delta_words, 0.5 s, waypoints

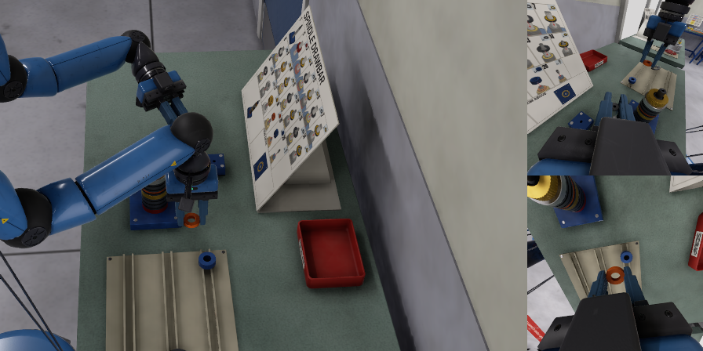R -67 1172 1024, 0 100 1, 99 0 14, 32. L -101 1156 1271, 54 34 -77, -82 0 -57, 14. Base. Camera 2175, 5 71 70, 100 -6 0

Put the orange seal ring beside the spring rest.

R right 33 down 63 near 54 tipaway 0 close 31 L right 0 close 14 B500500500
